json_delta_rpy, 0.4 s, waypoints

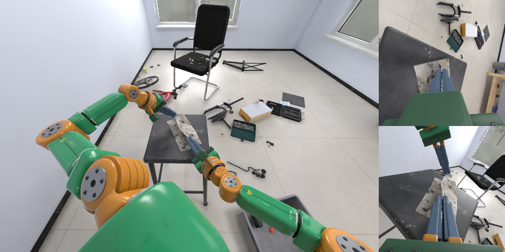R 309 264 705, 27 92 -28, 94 -19 29, 2. L 356 426 708, 63 -8 -77, 74 -25 63, 2. Head 46 49. Camera 106 59 1120, 46 47 -75, 72 -70 0

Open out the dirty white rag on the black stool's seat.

{"right": {"position": {"x": -15.9, "y": 6.2, "z": -30.0}, "rotation": {"roll": -2.1, "pitch": -9.6, "yaw": 6.7}, "grip": 0.00}, "left": {"position": {"x": -17.6, "y": 6.4, "z": -32.5}, "rotation": {"roll": -3.3, "pitch": -4.3, "yaw": -1.2}, "grip": 0.06}}
